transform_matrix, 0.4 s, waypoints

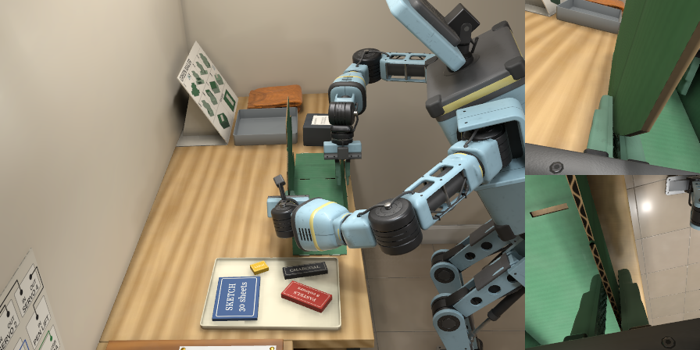R 437 11 35, -4 26 -97, -99 -16 0, 14. L 567 185 82, 16 -96 -25, -99 -16 0, 3. Base. Camera 266 1580 970, 23 -84 -50, -97 -22 -7
right matrix: 0.154 -0.987 -0.040 0.437 -0.953 -0.159 0.258 0.011 -0.261 -0.001 -0.965 0.035; gripper: 0.014
left matrix: 0.043 -0.987 0.156 0.567 -0.243 -0.162 -0.957 0.185 0.969 0.004 -0.246 0.082; gripper: 0.003
base: 0.000 0.000 0.000

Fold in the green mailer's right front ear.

right matrix: 0.157 -0.987 -0.039 0.437 -0.953 -0.162 0.255 0.009 -0.258 -0.003 -0.966 0.051
left matrix: 0.041 -0.987 0.156 0.567 -0.235 -0.162 -0.958 0.185 0.971 0.003 -0.239 0.080; gripper: 0.000
